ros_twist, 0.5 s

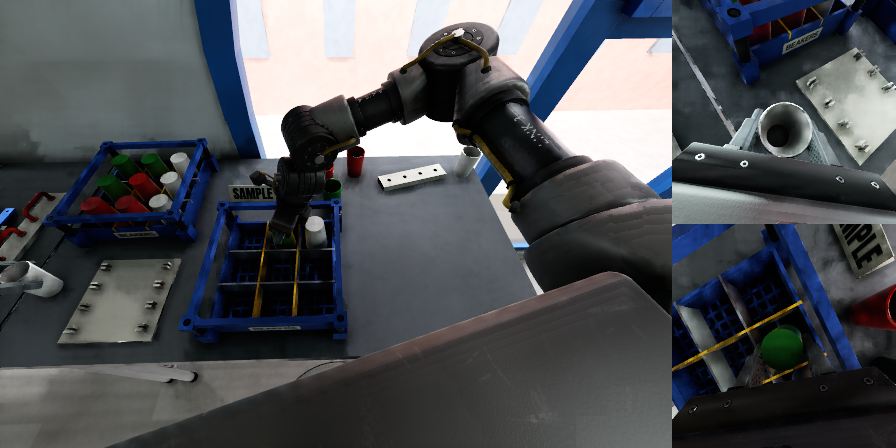R 499 2 929, 17 30 -94, 87 -50 0, 48. L 554 568 915, 33 -58 -74, -87 -50 0, 57. Base. Head -17 54. Camera 120 -21 1450, 56 -17 -81, -29 -96 0

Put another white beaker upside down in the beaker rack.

right_twist: {linear: {x: 0.000, y: 0.000, z: 0.000}, angular: {x: 0.00, y: 0.00, z: 0.00}}
right_gripper: {position: 0.059}
left_twist: {linear: {x: 0.002, y: -0.003, z: 0.072}, angular: {x: -0.01, y: 0.01, z: 0.01}}
left_gripper: {position: 0.047}
cmd_vel: {linear: {x: 0.000, y: 0.000}, angular: {z: 0.000}}
head: {pan: 0.00, tilt: 0.00}
